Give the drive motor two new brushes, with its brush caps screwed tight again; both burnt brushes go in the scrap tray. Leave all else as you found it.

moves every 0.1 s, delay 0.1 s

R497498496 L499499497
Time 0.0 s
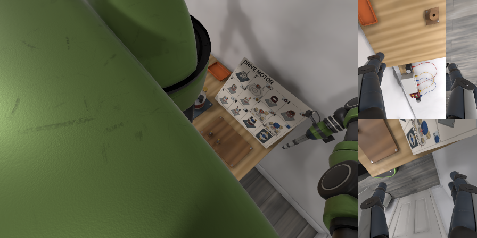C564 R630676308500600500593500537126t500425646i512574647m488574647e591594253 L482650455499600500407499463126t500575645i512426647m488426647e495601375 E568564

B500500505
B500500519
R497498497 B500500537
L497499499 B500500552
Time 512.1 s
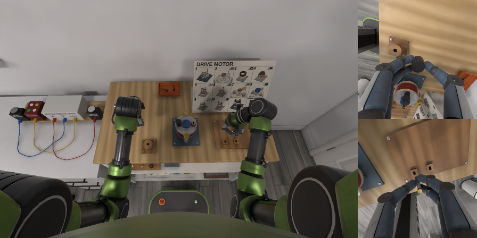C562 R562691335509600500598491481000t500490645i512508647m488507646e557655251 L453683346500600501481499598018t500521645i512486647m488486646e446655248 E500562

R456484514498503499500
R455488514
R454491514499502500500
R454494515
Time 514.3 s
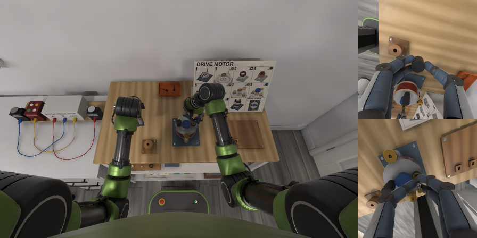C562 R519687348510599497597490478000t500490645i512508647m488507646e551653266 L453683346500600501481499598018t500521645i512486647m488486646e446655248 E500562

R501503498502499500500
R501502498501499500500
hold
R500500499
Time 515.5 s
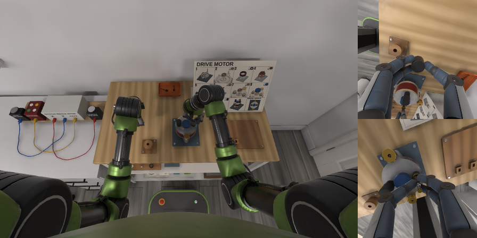C562 R519688348510599499597490479000t500490645i512508647m488507646e552653265 L453683346500600501481499598018t500521645i512486647m488486646e446655248 E500562

R500502499
hold
R501502499
R500502499
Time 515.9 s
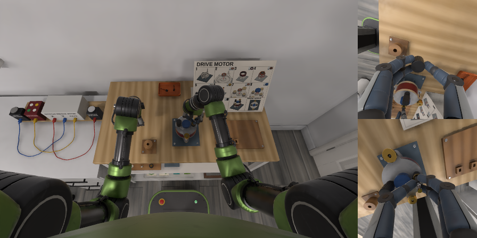C562 R519689348510599499597490479000t500490645i512508647m488507646e552653265 L453683346500600501481499598018t500521645i512486647m488486646e446655248 E500562

R500503499
R500503499
hold
R500502498
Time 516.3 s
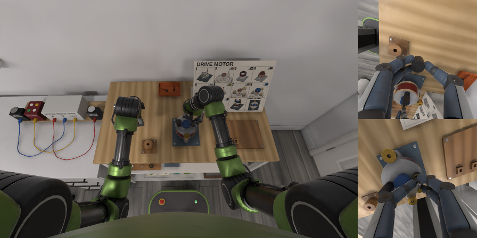C562 R519690348510599499597490479000t500490645i512508647m488507646e552654265 L453683346500600501481499598018t500521645i512486647m488486646e446655248 E500562

R500502498
hold
hold
hold
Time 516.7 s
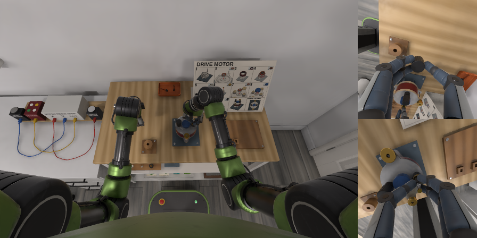C562 R519691348510599499597490479000t500490645i512508647m488507646e552654265 L453683346500600501481499598018t500521645i512486647m488486646e446655248 E500562

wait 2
Rt500501500i500498499
Rt500500501i500499500m500499500
Rt500498500i500502500m500502500
Rt500497500i500503500m500503500
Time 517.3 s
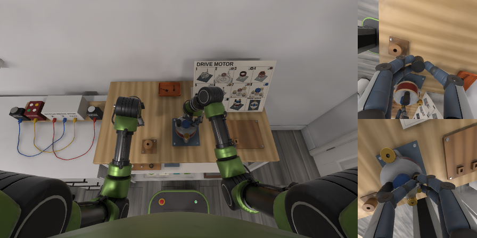C562 R519691348510599499597490479001t500489646i512509647m488507646e552654265 L453683346500600501481499598018t500521645i512486647m488486646e446655248 E500562

Rt500496499i500504500m500505500
Rt500492500i500509500m500510500
Rt500494500i500507500
hold
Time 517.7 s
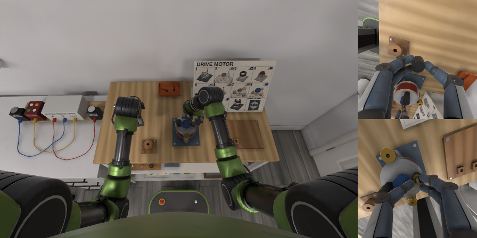C562 R519691348510599499597490479016t500482645i512516647m488515646e552654265 L453683346500600501481499598018t500521645i512486647m488486646e446655248 E500562

hold
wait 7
R501496499 L503499499500499500500
R501492500 L506497499
R500485500500500501500 L511495499501497500500
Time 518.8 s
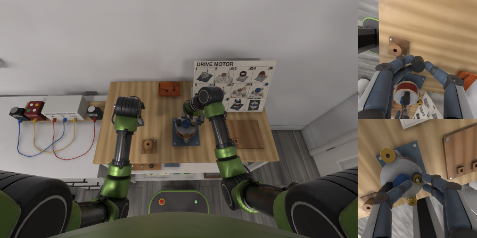C562 R519690348510599499597490479019t500481645i512518647m488518646e552654265 L454683346500600501481499598018t500521645i512486647m488486646e446655248 E500562

R502478500500501502500 L516492499501496500500
R511474499501505503500 L524491499500493500500
R522474498502510503500 L532491499500491500500
R532481497502515503500 L538493500500490500500
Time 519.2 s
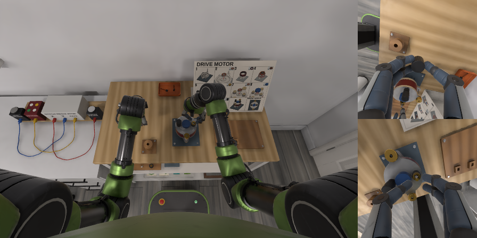C562 R520683348508600499597492476019t500481645i512518647m488518646e553654265 L459681346500600502476499597018t500521645i512486647m488486646e447655251 E500562

R538487497502518503500 L540496500500489500500
R541493497502520503500 L539498501499489500500
R542495498502520502500 L537499501499488500500
R541498497501521501500 L538500501499488500500
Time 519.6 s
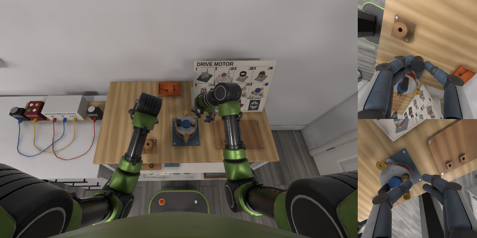C562 R532679348504600500590497457019t500481645i512518647m488518646e555654260 L472680347499600501464499593018t500521645i512486647m488486646e450655256 E500562

R540499498501521501500 L538500500499488500500
R540501497500520501500 L540499501498488500500i500509496m500508497
R540501496501520501500 L540498501498488500500
R540501496500520501500 L540497502498487501500
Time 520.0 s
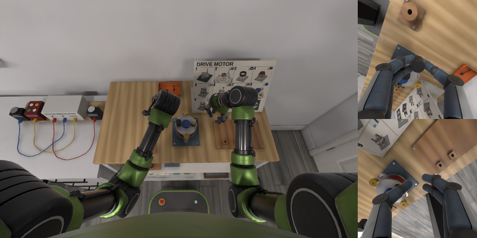C562 R546679348502600500578498437019t500481645i512518647m488518646e557655256 L485680347499600499451500587018t500521645i512487646m488486646e456653263 E500562

R539500496500521500500 L539498502499487501500
R538498497500521500500 L539498502499487501500
R538498497501521500500 L539499501499487500500
R537498498501520500500 L539499501499486500500
